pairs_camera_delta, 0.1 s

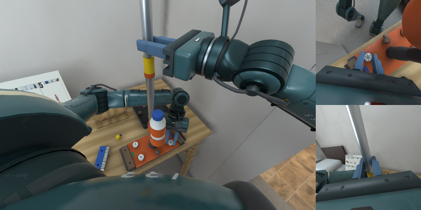R -22 -130 278, -83 -38 41, 56 -60 58, 21. L 58 160 580, -12 92 38, -96 -21 21, 23. Base. Head 32 46. Camera 566, 0 -70 -72

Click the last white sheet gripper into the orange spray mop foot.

R: position x=+1 y=+0 z=+3 rotation rx=-0.3 ry=+0.1 rz=+0.0 grip=-21 | L: position x=+0 y=+5 z=+5 rotation rx=+0.2 ry=+0.0 rz=-0.1 grip=-23 | base forward=+0 left=+0 turn_left=+0.0
